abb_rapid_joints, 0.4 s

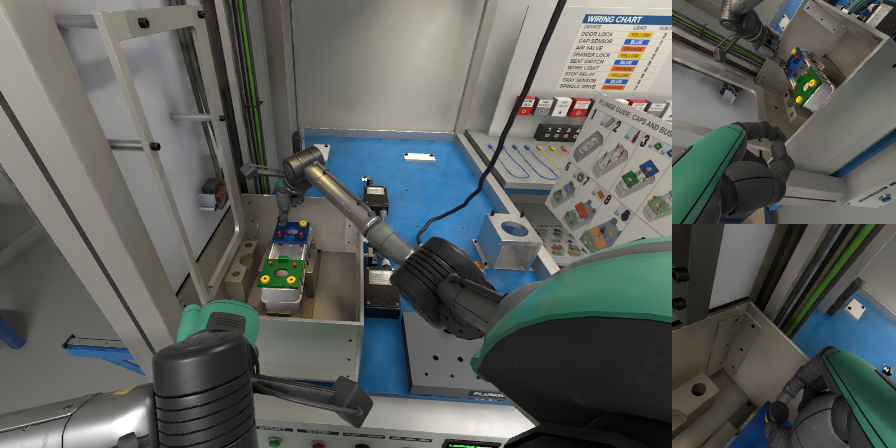R joints 49 24 -21 60 23 -65 28, 676 -319 980, 5 14 -99, 94 -35 0, 8, tips 16 30 124, 15 63 125, 6 44 70, -10 40 61, -21 40 55. L joints 81 15 -91 130 34 -103 69, 319 -63 1073, 26 25 -93, -83 55 -9, 0, tips 33 -78 95, 29 -110 121, 5 -40 64, -10 -37 59, -22 -38 54. Torso joints 365. Base. Head -36 36. Camera 83 -52 1437, 65 -47 -60, -58 -81 1
T_ROB_R: MoveAbsJ [49.4,24.2,-20.7,59.7,23.0,-65.1,28.4], vmax, fine, tool0;
T_ROB_R: g_MoveTo 7.9;
T_ROB_R: Set_thumb [15.7,30.3,124.2];
T_ROB_R: Set_index [15.2,62.6,125.2];
T_ROB_R: Set_middle [6.5,43.9,69.6];
T_ROB_R: Set_ring [-9.6,40.3,61.1];
T_ROB_R: Set_little [-20.8,40.0,55.0];
T_ROB_L: MoveAbsJ [80.6,14.9,-91.0,130.5,33.6,-103.3,68.5], vmax, fine, tool0;
T_ROB_L: g_MoveTo 0.0;
T_ROB_L: Set_thumb [32.6,-77.6,94.6];
T_ROB_L: Set_index [28.7,-109.6,121.3];
T_ROB_L: Set_middle [5.4,-40.3,64.3];
T_ROB_L: Set_ring [-9.7,-37.4,58.9];
T_ROB_L: Set_little [-22.2,-37.8,54.0];
Set_torso [364.6];
Set_base [0.0,0.0,0.0];
Set_head [-35.6,35.5];

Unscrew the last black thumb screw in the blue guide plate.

T_ROB_R: MoveAbsJ [53.5,26.8,-26.4,54.6,41.0,-60.7,-21.1], vmax, fine, tool0;
T_ROB_R: g_MoveTo 0.0;
T_ROB_R: Set_thumb [16.1,44.8,119.7];
T_ROB_R: Set_index [17.3,48.7,120.4];
T_ROB_R: Set_middle [6.5,43.9,65.7];
T_ROB_R: Set_ring [-9.5,40.7,57.8];
T_ROB_R: Set_little [-21.0,40.4,52.4];
T_ROB_L: MoveAbsJ [80.6,14.9,-90.9,130.4,33.6,-103.3,68.5], vmax, fine, tool0;
T_ROB_L: Set_thumb [32.8,-77.9,95.0];
T_ROB_L: Set_index [29.3,-109.0,121.3];
T_ROB_L: Set_middle [5.4,-40.3,64.2];
T_ROB_L: Set_ring [-9.5,-37.6,59.6];
T_ROB_L: Set_little [-22.1,-37.8,54.0];
Set_base [0.0,0.1,0.0];
